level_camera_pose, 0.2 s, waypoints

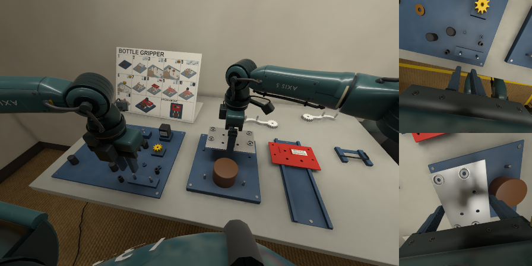R 105 359 381, 1 100 0, -18 0 -98, 105. L -186 341 247, 0 100 1, 98 0 -19, 22. Base. Head 12 42. Camera 1279, 0 67 74, 100 0 0
R526590345501600500482500402105 L453585312500600501598500481022 B500500500 E500500

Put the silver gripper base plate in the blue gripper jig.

R524600347501600501481501402080 L454585312
